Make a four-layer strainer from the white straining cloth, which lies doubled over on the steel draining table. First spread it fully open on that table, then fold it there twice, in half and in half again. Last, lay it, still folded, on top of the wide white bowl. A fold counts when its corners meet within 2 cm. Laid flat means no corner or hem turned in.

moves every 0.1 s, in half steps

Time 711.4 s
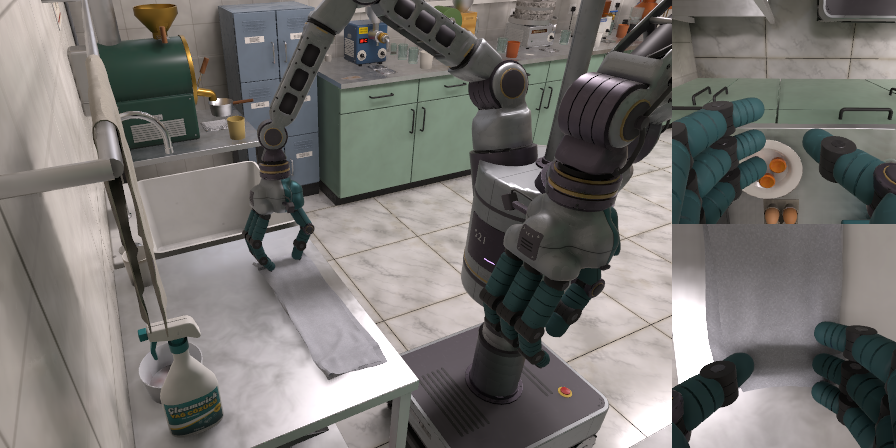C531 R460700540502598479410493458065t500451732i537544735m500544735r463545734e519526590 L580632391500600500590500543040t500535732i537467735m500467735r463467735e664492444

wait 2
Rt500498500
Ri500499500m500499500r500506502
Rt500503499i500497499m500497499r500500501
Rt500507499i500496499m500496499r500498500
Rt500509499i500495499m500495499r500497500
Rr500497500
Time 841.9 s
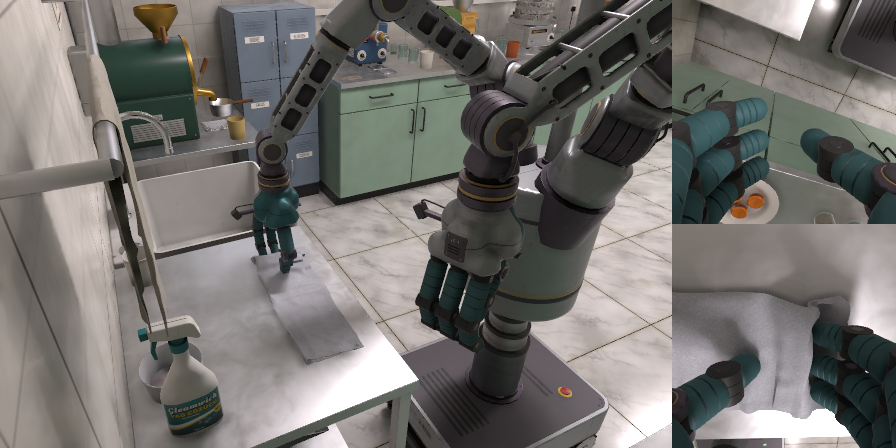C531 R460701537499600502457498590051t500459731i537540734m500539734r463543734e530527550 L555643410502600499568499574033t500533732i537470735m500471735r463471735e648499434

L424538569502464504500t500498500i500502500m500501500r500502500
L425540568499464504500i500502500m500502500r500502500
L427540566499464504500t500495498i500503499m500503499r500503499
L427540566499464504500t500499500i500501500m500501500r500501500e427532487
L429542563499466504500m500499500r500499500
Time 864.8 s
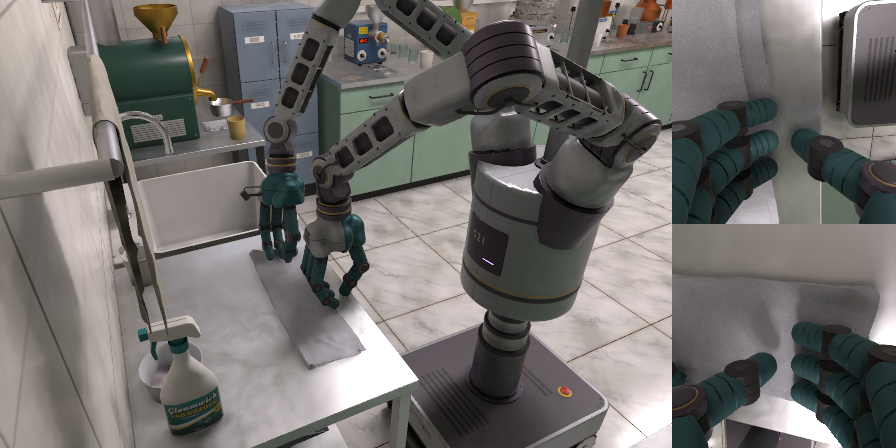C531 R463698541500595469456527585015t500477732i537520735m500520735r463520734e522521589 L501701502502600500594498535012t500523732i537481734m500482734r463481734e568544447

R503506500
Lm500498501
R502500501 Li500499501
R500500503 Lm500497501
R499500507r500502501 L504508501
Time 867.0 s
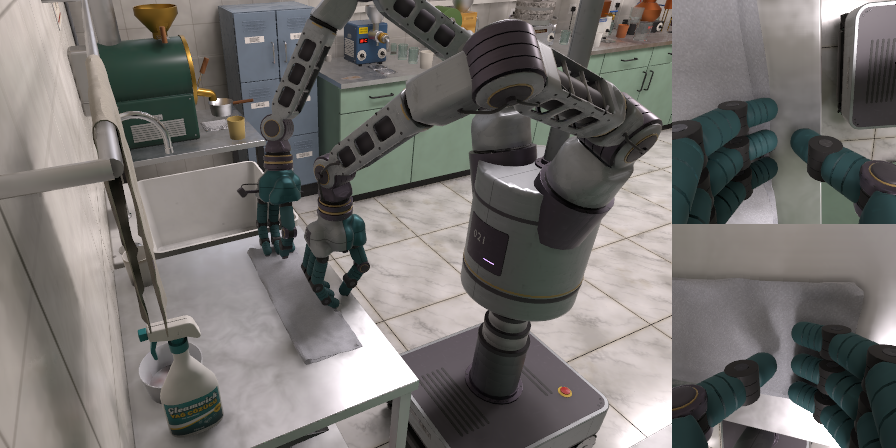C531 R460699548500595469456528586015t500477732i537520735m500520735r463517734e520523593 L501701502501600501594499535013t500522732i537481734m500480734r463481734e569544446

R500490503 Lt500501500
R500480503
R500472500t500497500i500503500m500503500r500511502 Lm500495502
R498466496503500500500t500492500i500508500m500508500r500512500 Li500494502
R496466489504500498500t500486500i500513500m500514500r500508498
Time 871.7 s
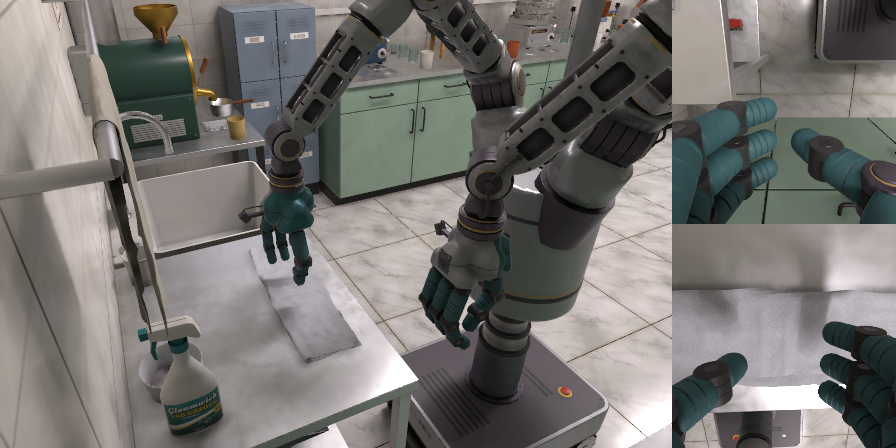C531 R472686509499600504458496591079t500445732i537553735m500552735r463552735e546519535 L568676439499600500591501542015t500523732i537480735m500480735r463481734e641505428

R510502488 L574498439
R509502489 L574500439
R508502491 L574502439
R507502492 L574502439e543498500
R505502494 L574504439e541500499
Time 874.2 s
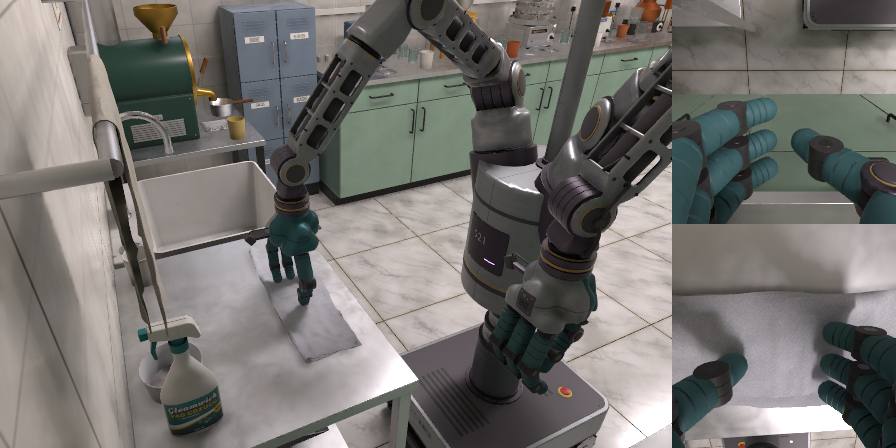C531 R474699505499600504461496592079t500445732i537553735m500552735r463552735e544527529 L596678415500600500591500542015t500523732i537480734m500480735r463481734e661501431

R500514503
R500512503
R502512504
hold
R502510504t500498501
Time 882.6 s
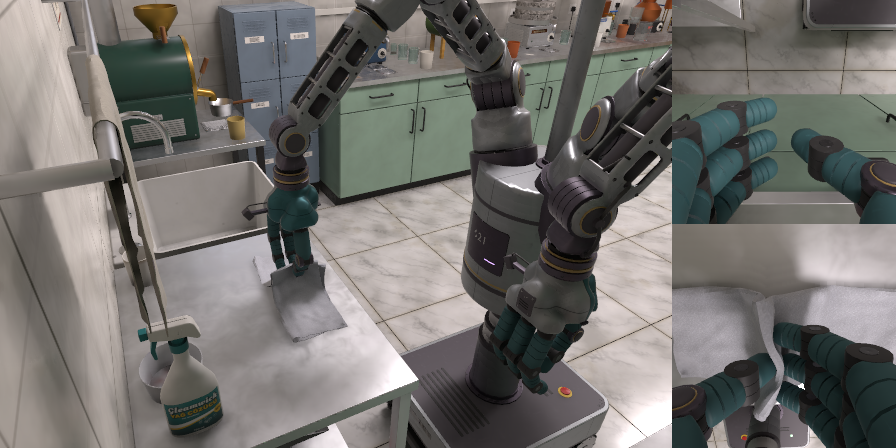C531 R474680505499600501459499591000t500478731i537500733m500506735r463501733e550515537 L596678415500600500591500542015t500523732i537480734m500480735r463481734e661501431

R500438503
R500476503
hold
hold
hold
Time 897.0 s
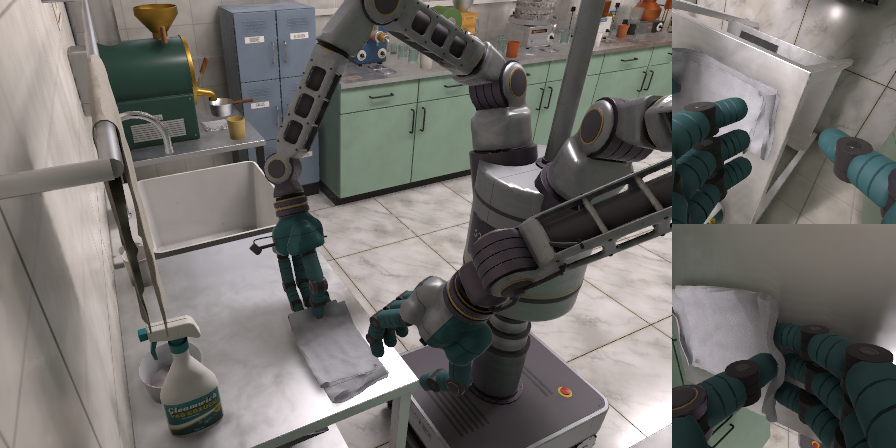C531 R487697480521587455464550579000t500479731i537500733m500507736r463500733e524531554 L535678419473589536562545435074t500553732i537450735m500450735r463450734e658548396

L452532516502520513500
L459532517502516510500
L468530515499508507500
L478534513499502504500
L484536512
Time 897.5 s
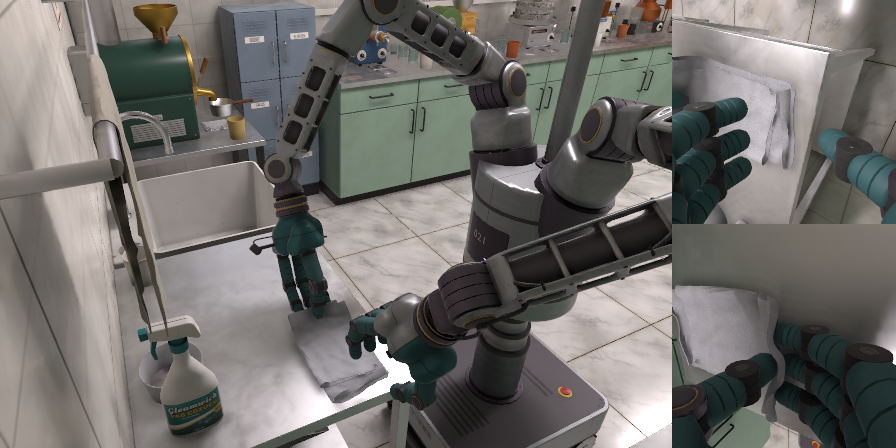C531 R487697480521587455464550579000t500479731i537500733m500507736r463500733e524531554 L525687423472586542549550429075t500553732i537450735m500450735r463450734e650563392

L487542512
L489546509
L492546509
L498528506
hold
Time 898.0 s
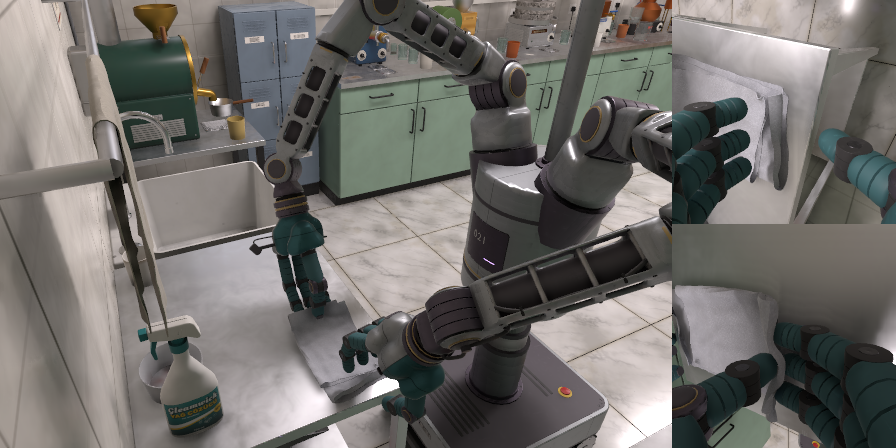C531 R487698480521587455464550579000t500479731i537500733m500507736r463500733e524531554 L522699425472586542549550429074t500553732i537450735m500450735r463450734e645570391

hold
hold
hold
L500512503
L500526503e490528496
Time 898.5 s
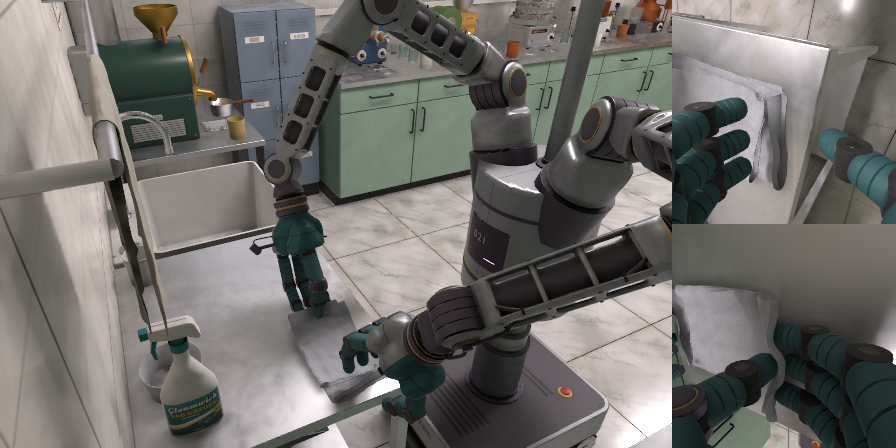C531 R487697480521587455464550579000t500479731i537500733m500507736r463500733e524531554 L522700425472587541549550429075t500553732i537450735m500450735r463450734e645570391

L502530504e491536495
L502522501
L502514501
L502510501
hold
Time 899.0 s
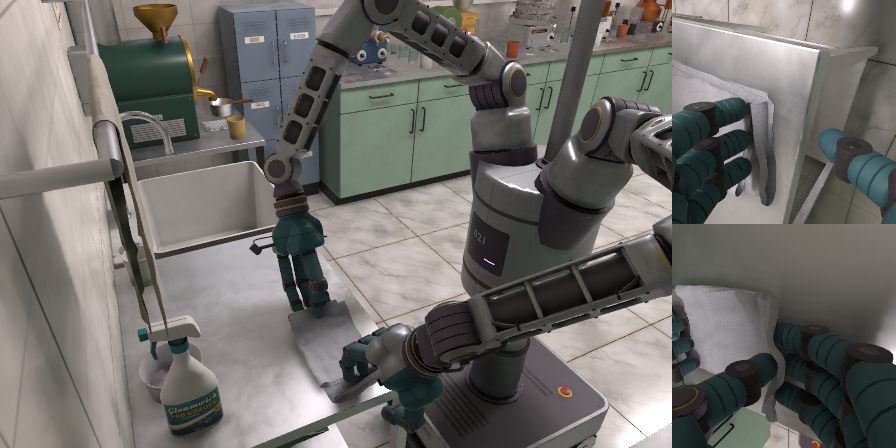C531 R487697480521587455464550579000t500479731i537500733m500507736r463500733e525531554 L522706425472586542549550429075t500553732i537450735m500450735r463450734e645576390

hold
L503496500
L505496497
L508496491
L510496485
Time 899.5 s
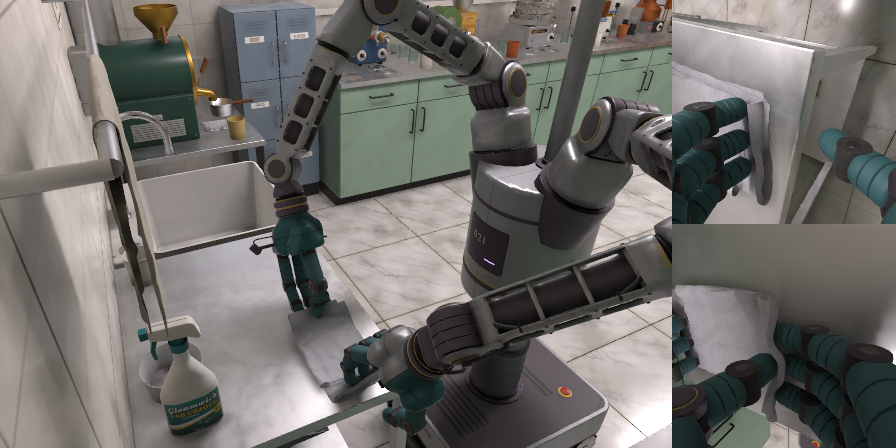C531 R487697480521587455464550579000t500479731i537500733m500507736r463500733e524531554 L523707423472587541549550429075t500553732i537450735m500450735r463450734e645576390

L513496482
L516496482
L513496485
L510496488
L509498489
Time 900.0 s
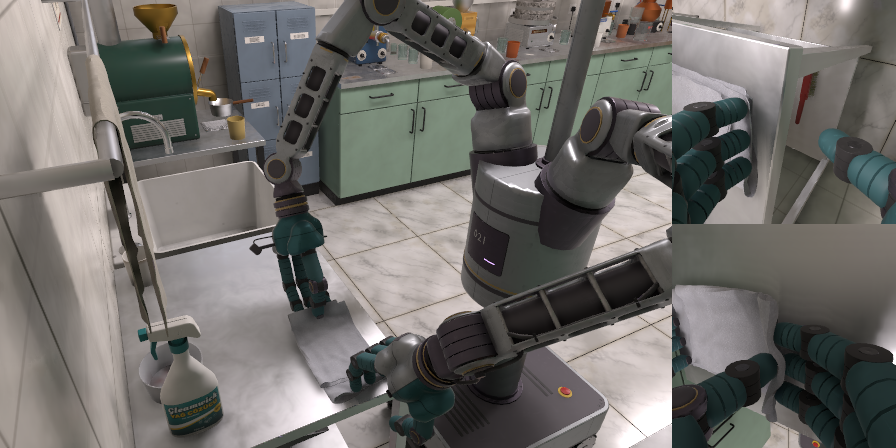C531 R487697480521587455464550579000t500479731i537500733m500507736r463500733e524531554 L526707418472586542549550429075t500553732i537450735m500450735r463450734e648576389

L508498491
L505500494
L501502498
L502506501
L502508501
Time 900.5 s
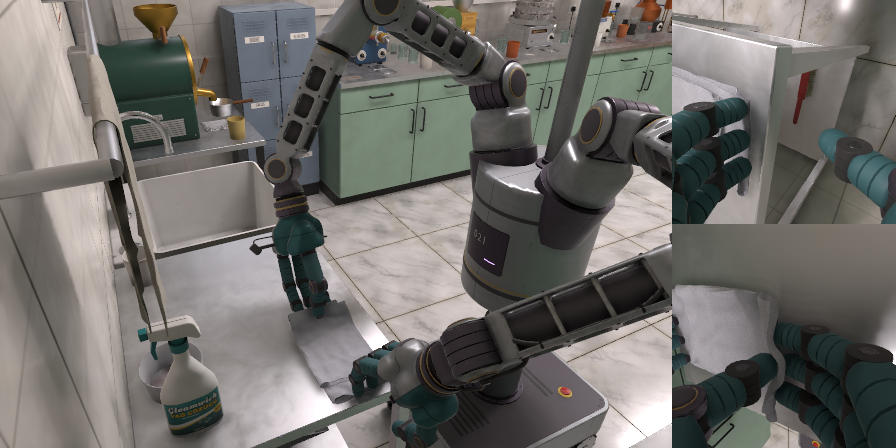C531 R487697480521587455464550579000t500479731i537500733m500507736r463500733e524531554 L527708417472586542549550429075t500553732i537450735m500450735r463450734e649577389

hold
hold
hold
L500496503i500502500r500502501
L500490503m500502500
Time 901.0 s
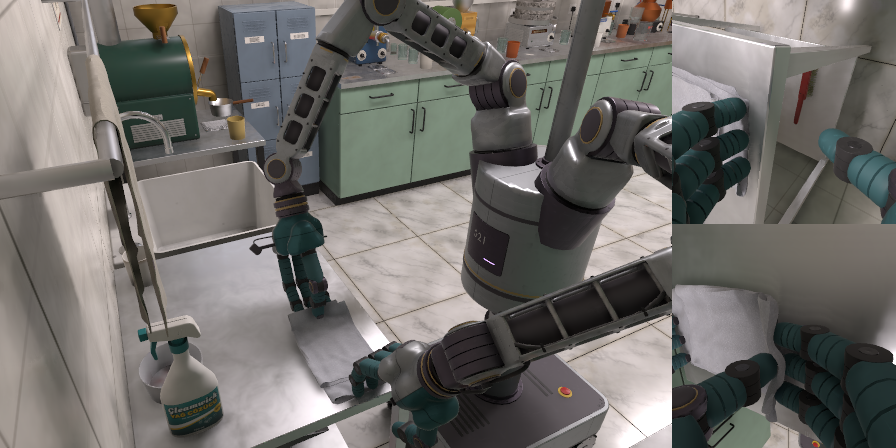C531 R487697480521587455464550579000t500479731i537500733m500507736r463500733e524531554 L527708416471586542549551429076t500553732i537449735m500449735r463448734e650578389

L500488503i500502500
L497490500497504500500i500501500m500501500
L490494494498512499500
L481496486500520500500
L473496482500524500500r500499499
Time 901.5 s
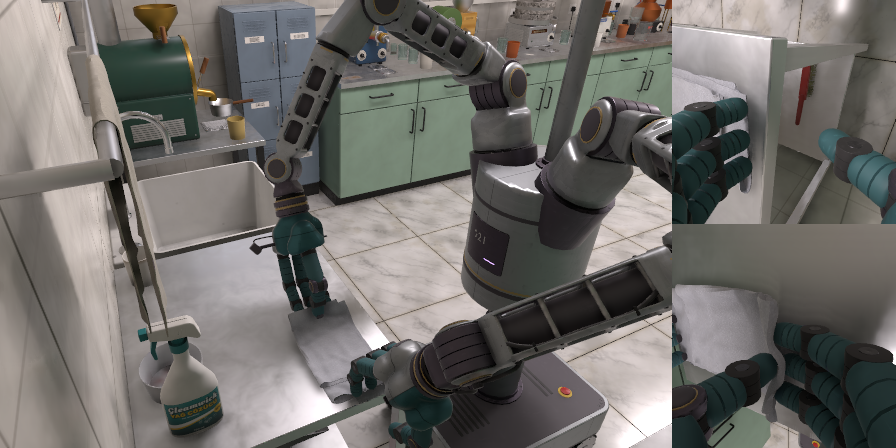C531 R487697480521587455464550579000t500479731i537500733m500507736r463500733e524531554 L525707415475586543543550425075t500553732i537450735m500450735r463450735e646580389

L475496483500522500500
L484498491498514499500
L493500496
L499504502497500500500
L500508503e496520499
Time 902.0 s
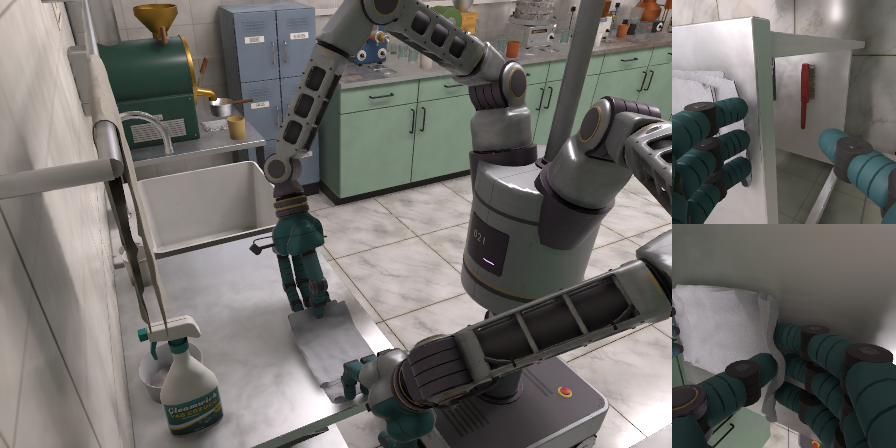C531 R487697480521587455464550579000t500479731i537500733m500507736r463500733e525531554 L521708412480586546535550421075t500553732i537450735m500450735r463449734e639585390

L502506504e496520499
Le497510500
Li500499500m500501500
L502502501r500502501
hold
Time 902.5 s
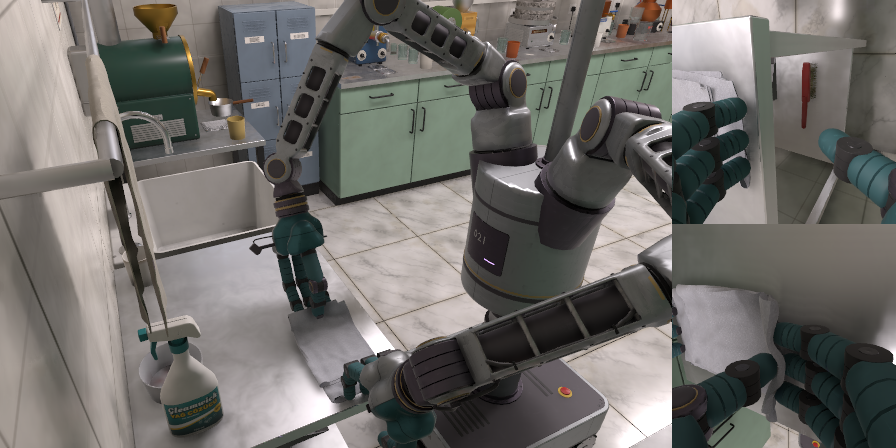C531 R487697480521587455464550579000t500479731i537500733m500507736r463500733e524531554 L521708412479586547534551421076t500553732i537449735m500449735r463448735e640586389

Li500501500
R504488498
R508470488496500499500 Lm500502500r500503500
R513452479494500498500
R517448475494498498500
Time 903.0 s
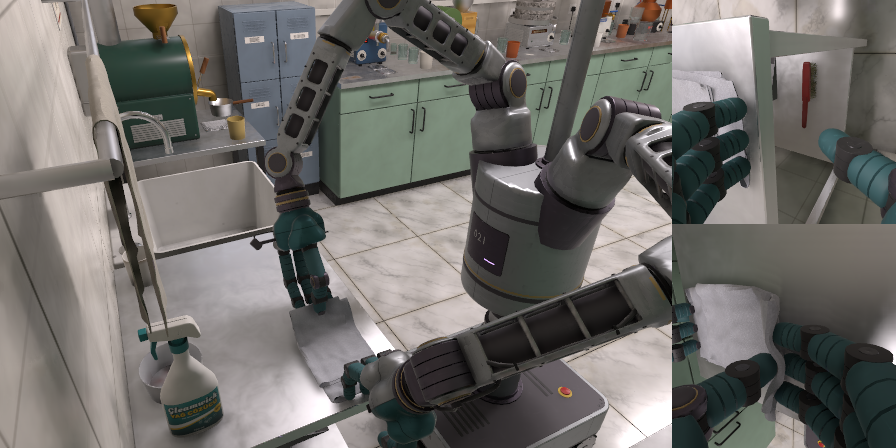C531 R489691477522585452464552577000t500479731i537500733m500507736r463500733e526528555 L521708412479586547534551421076t500553732i537449735m500449735r463448735e640587389

R519448469493498496500 Lm500503500r500504500
R519448466493500496500 Li500501500
R519450463491500495500 Lr500504499
R523448459491500495500 Lr500504499
R527450454491500495500 Li500501500r500504499
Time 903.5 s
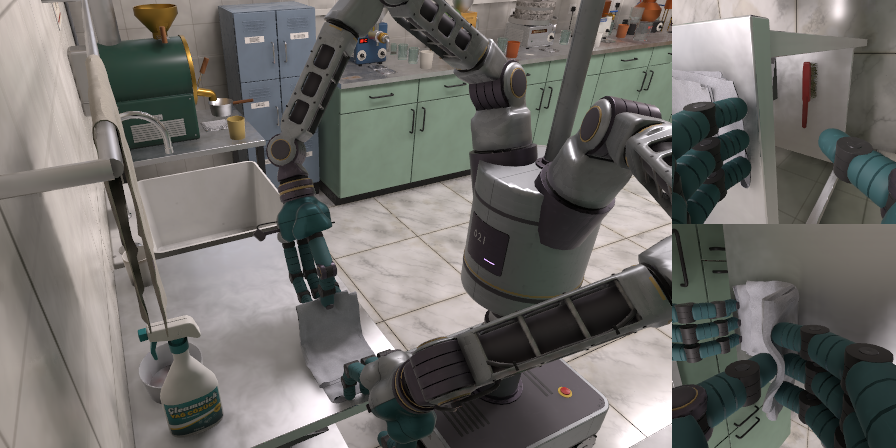C531 R494678466524581447466558574000t500479731i537500733m500507736r463500733e530522556 L521708412479586547534551421075t500553732i537449735m500449735r463449735e640587389

R529448451491500495500
R529448451491498495500
R525448453491498495500
R525450456491500495500 Lm500503500
R527448457490500496500 Lm500503500
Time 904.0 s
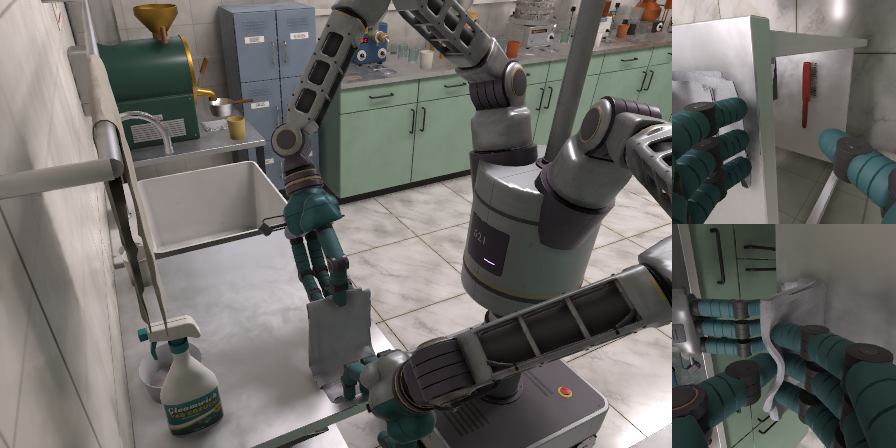C531 R501665453527576442468565569000t500479731i537500733m500507736r463500733e534518556 L521708412479586547534551421075t500553732i537450735m500449735r463449734e640587389

R527446460490500496500e511490496 Lm500503499r500504500
R523446462490500496500 Li500501500
R523448462491500495500 Lm500503499
R522456466493500496500
R521464470
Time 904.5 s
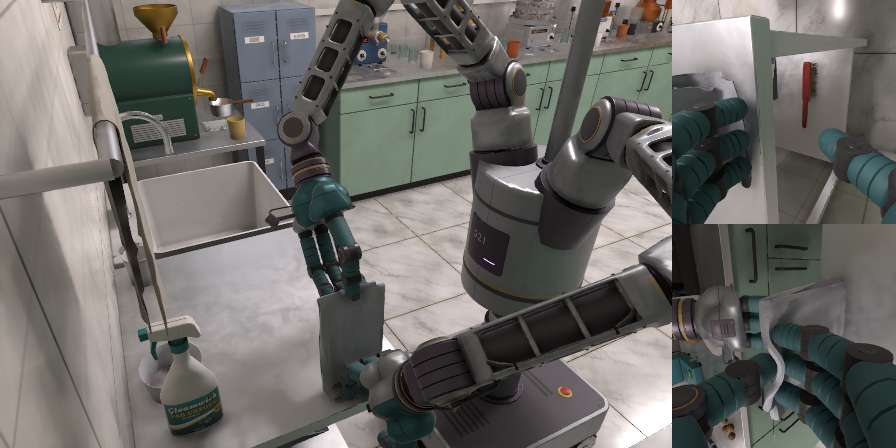C531 R507653442529572437470570565000t500479731i537500733m500507736r463500733e538513556 L521708412479586547534551421074t500553732i537450735m500450734r463450735e640587389

R517474475
R514480478497500497500
R511486481 Lm500502500
R510490485
R509492487
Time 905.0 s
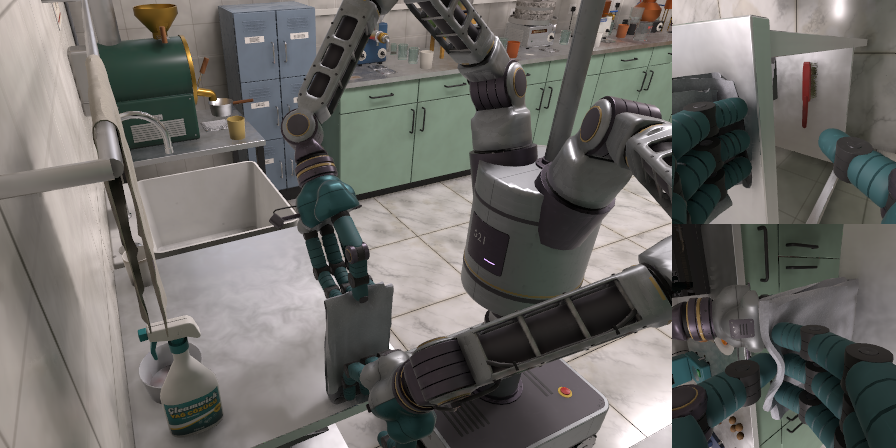C531 R510649436530571436470571564000t500479731i537500733m500507736r463500733e540513554 L521708412479586547534551421075t500553732i537450735m500450734r463450735e640587389

R508492491499500502500
hold
R502496501
Lm500502501
hold
hold
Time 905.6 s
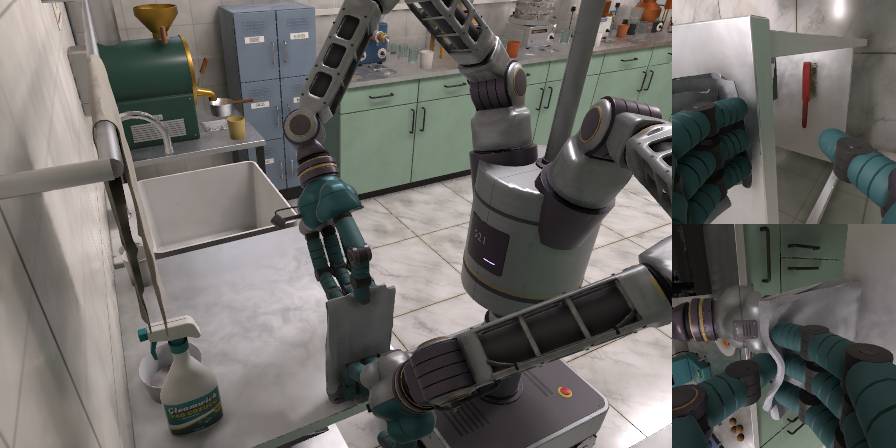C531 R511649435530571436470571564000t500479731i537500733m500507736r463500733e540512553 L521708412479586547534551421075t500553732i537450735m500450735r463450735e640586389

Lr500504499
R502496504 Lm500502500
hold
R502496504
hold
Lr500503500
hold
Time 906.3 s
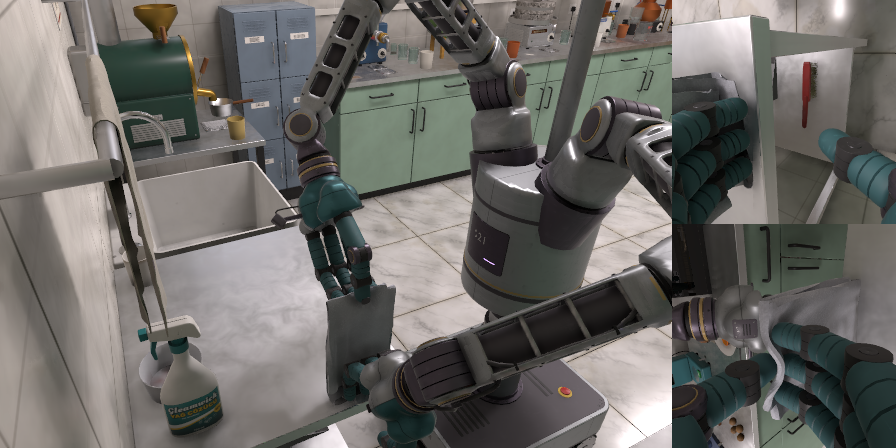C531 R511649435530571436470571564000t500479731i537500733m500507736r463500733e540512554 L521708412479586547534551421075t500553732i537450735m500450735r463450734e640587389

Lm500502499
R503496503 Lr500502500
R508498499 L502502501497502497500
R513498498 L501502498
R514498496 L501502498497504497500i500501499
R511498496
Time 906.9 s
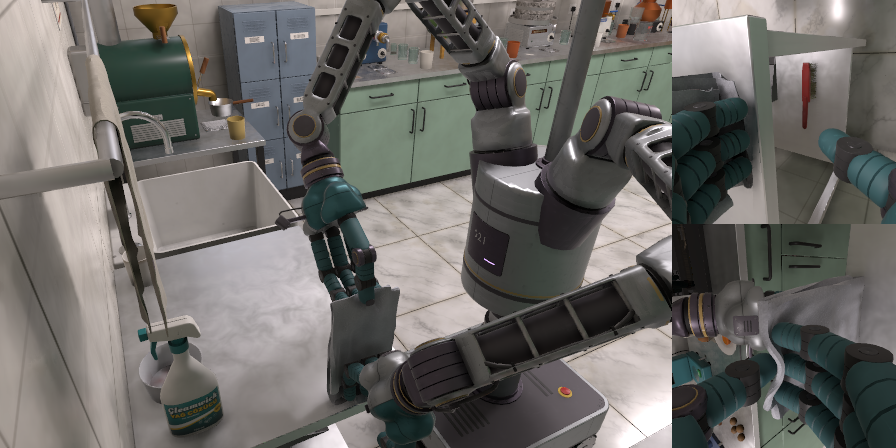C531 R513649434530571436470571564000t500479731i537500733m500507736r463500733e541512553 L521708411480586547532551420075t500553732i537450734m500450734r463450734e639587389

R507498498
R504496501 L503502500
Li500499500
Li500499501
hold
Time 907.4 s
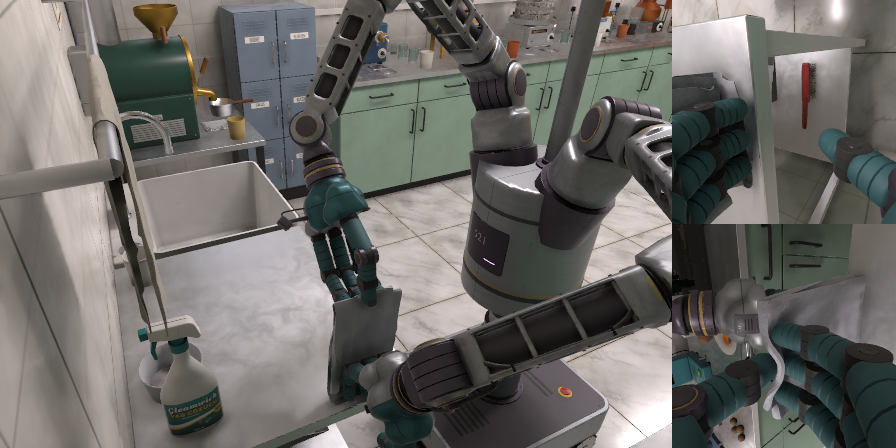C531 R514649433530571436470571564000t500479731i537500733m500507736r463500733e541512553 L521708411480586547532551420075t500553732i537450734m500450734r463450734e639587390

R500498503
R500502503 Lm500501500r500503500
R500504503
R500510506
R498512509 Lm500502501
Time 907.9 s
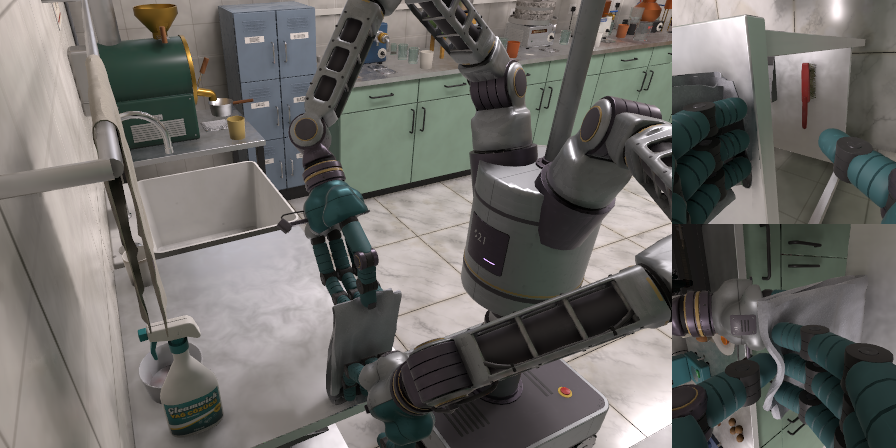C531 R514652434530571436470571564000t500479731i537500733m500507736r463500733e540513553 L521708411480586547532551420075t500553732i537449735m500449734r463449735e639587389

R498516511 L503502503498500499500
R494516516 Li500501500
R493518520 Lm500502500r500503500
R488520526
R485526532
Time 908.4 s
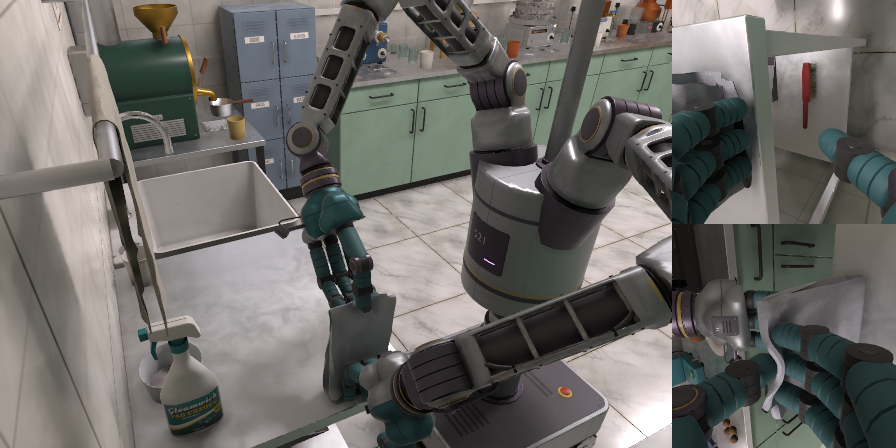C531 R512657438530571436470571564000t500479731i537500733m500507736r463500733e537515554 L521708411480586547532551420075t500553732i537450735m500450735r463450735e639587389

R480534538503500500500
R478544544506500502500
R475550550507500504500
R473554556509500505500 Lm500502499
R471554554509500505500e486524485
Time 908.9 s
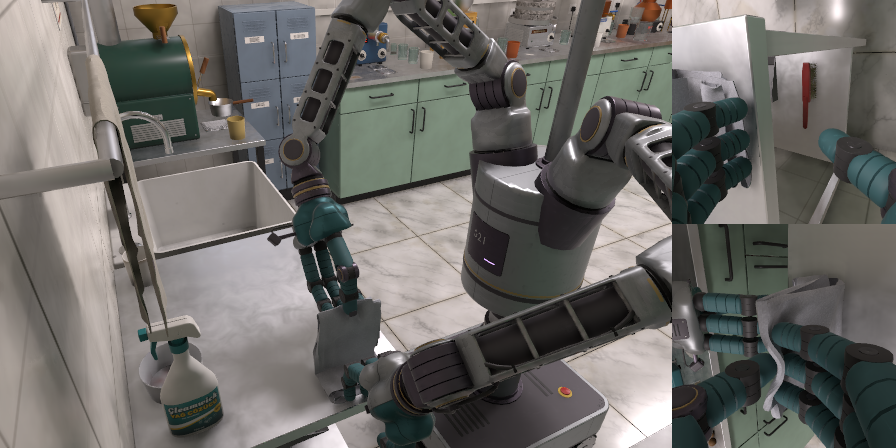C531 R505671450528575440468566568000t500479731i537500733m500507736r463500733e532520555 L521708411480586547532551420075t500553732i537450735m500450735r463450735e639587389

R472550550510500504500
R475548547512500505500
R478546547512500505500
R476544546510502506500
R478542544510502506500
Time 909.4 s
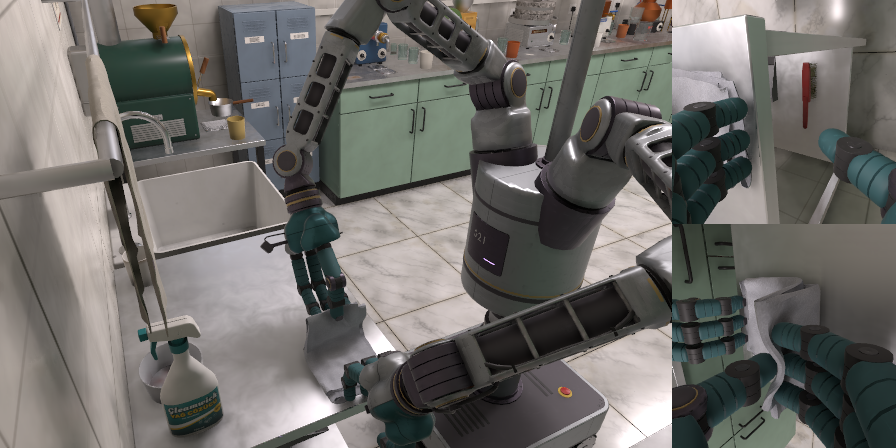C531 R498684462525581447466559573000t500479731i537500733m500507736r463500733e529525553 L521708411480586547532551420075t500553732i537450735m500450734r463450735e639587389

R480540541510500506500
R483534535510500506500 Lm500501500
R484528531509500505500
R486526528507500504500
R488524526507500504500 Lr500502500
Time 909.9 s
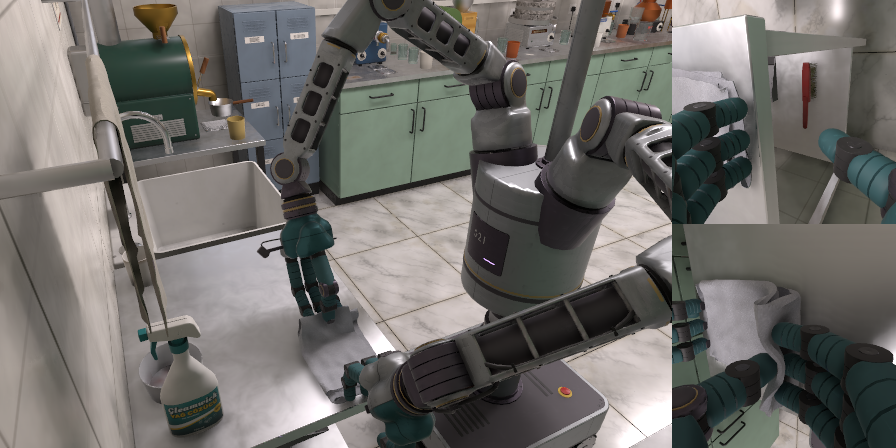C531 R493694471522585453464552577000t500479731i537500733m500507736r463500733e527528551 L521708411480586547532551420075t500553732i537450735m500450734r463450735e639587389

R490522523
R493514518503500503500
R496506510 Lm500501501
hold
hold
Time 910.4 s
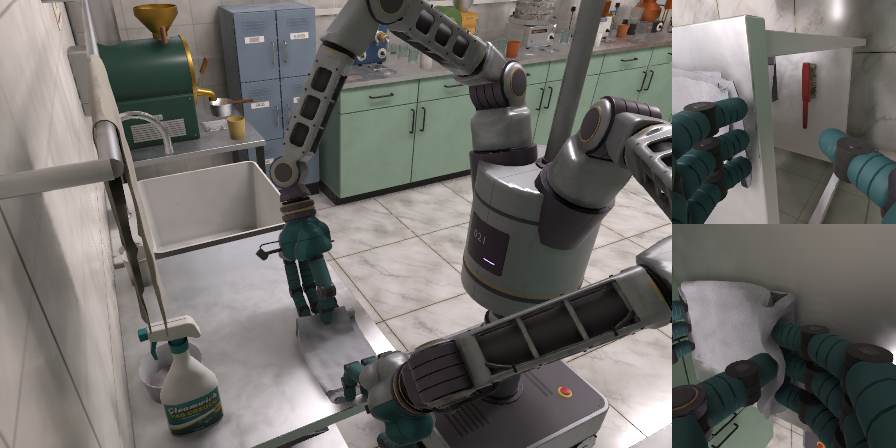C531 R492697473521586454463550578000t500479730i537500733m500507736r463500733e527530551 L521708411480586547532551420075t500553732i537450735m500449735r463450735e639587389

hold
R503500500512500505500
R505502497523500510500 Lm500502500
R509500489528500514500
R508502491527500515500 L504502501
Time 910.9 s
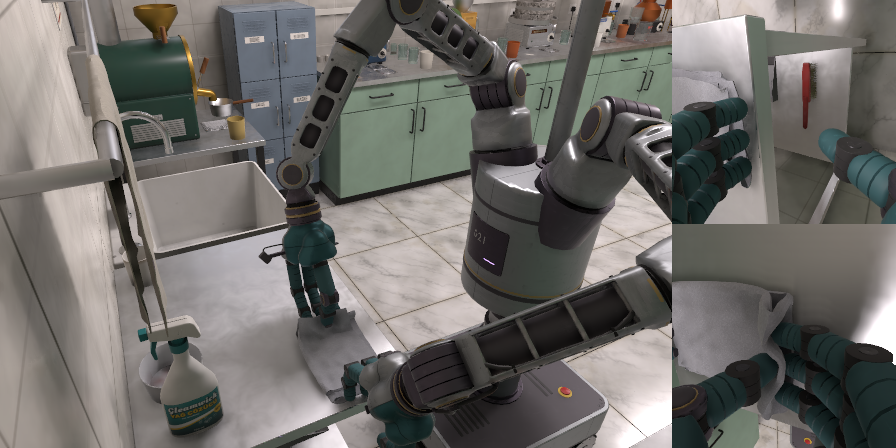C531 R493698473516593467461536584000t500479730i537500733m500508736r463500733e535528540 L521708411480586547532551420075t500553732i537450735m500449735r463450735e639587389

R505504494525500514500 L503502503m500502500
R504506495524500513500 Lm500502499
R504506495522500511500
R504504495521500510500 Lr500502499
R503506497519500509500 Li500500499
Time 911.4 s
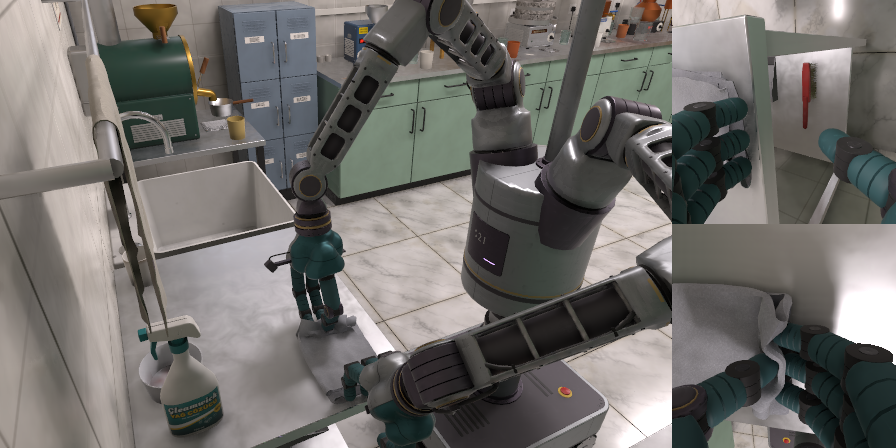C531 R493700472508599485459517589000t500479730i537500733m500508736r463500733e551529521 L521708411480586547532551420075t500553732i537450735m500450734r463450734e639587389

R503508497516500509500
R501508498515500507500
R503508500512500508500
R502510501509500505500 Li500500501
hold
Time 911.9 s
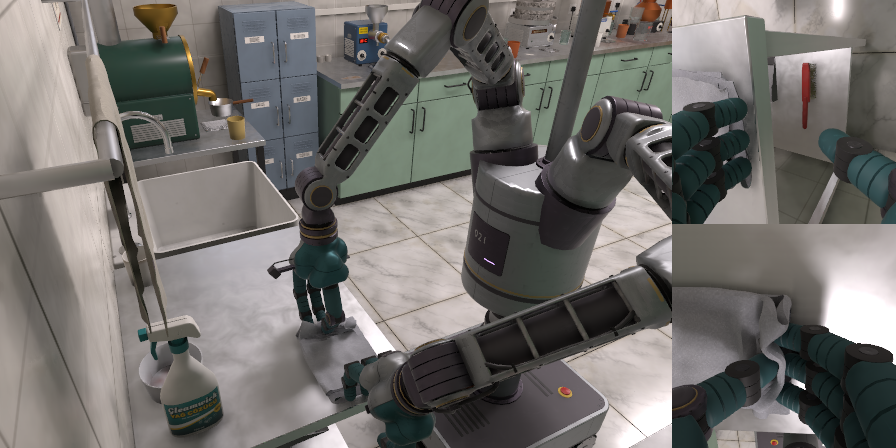C531 R493701471503600495458506591000t500479730i537500733m500507735r463500733e560533511 L521708411480586547532551420075t500553732i537449734m500449734r463450734e639587389

hold
Lm500502500r500503500
hold
hold
Lr500502501
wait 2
L502488501r500503500
L502474504m500502500
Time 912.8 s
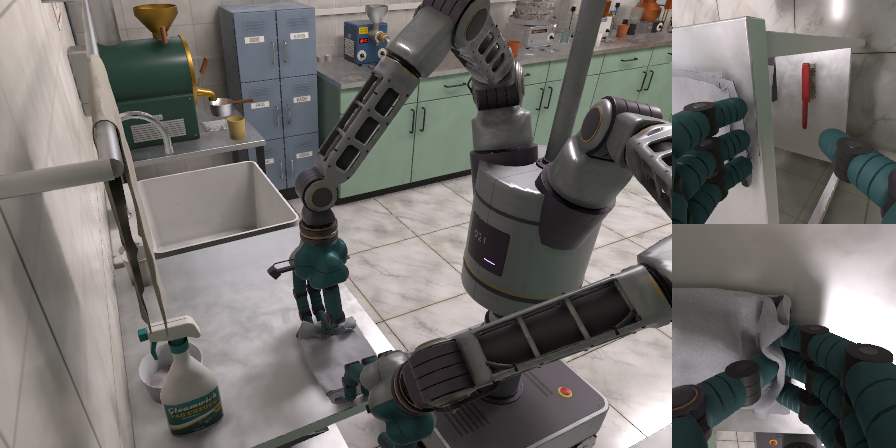C531 R493701471502600495458505591000t500479730i537500733m500507735r463500733e561533510 L521707411480586547532551420074t500553732i537450735m500451734r463451735e639587389

L498468506498500496500m500501500r500501500
L495474509500500494500m500499500r500499500
L487482521504498490500r500498500
L478486534506496487500
L473488540506494484500
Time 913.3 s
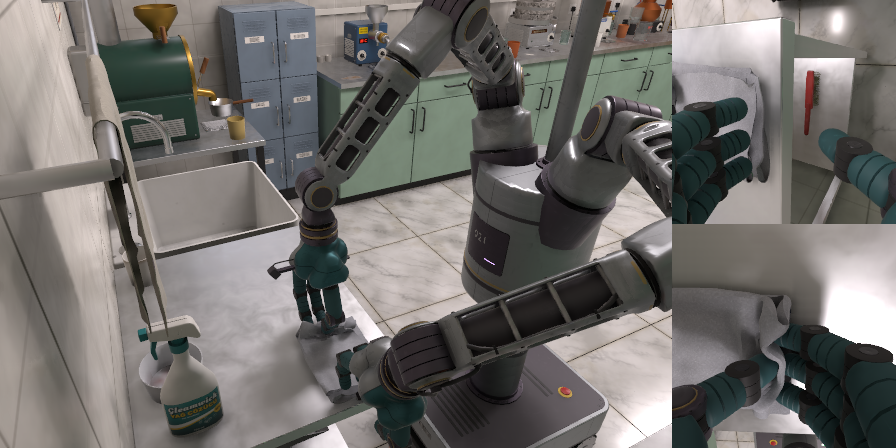C531 R493701471502600495458505591000t500479730i537500733m500507735r463500733e561533510 L518702416486586549538550422074t500553732i537450735m500450734r463450735e634583391

L474490539506494484500
L482496527505496488500
L491504513
L499518504501500498500
L502528504
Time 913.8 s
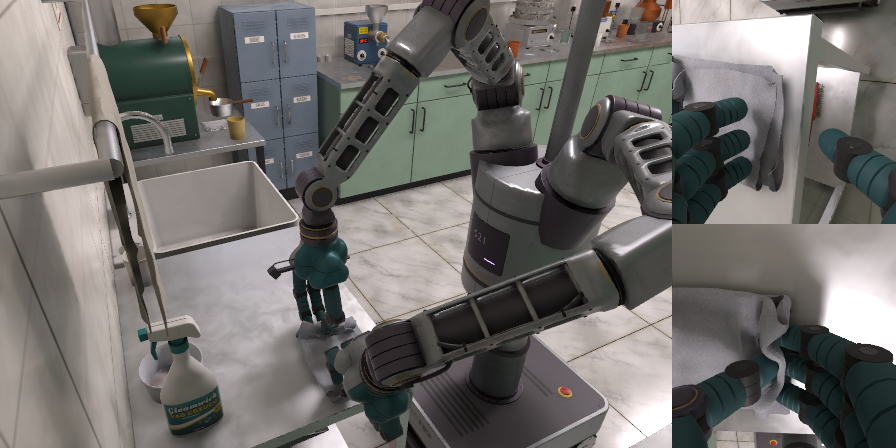C531 R493701471502600495458505591000t500479730i537500733m500507735r463500733e561533510 L515705421491585551544550425074t500553732i537450735m500450734r463450735e625584393

R502508504 L500524503
L500510503
L502504501
hold
L503502500r500503500
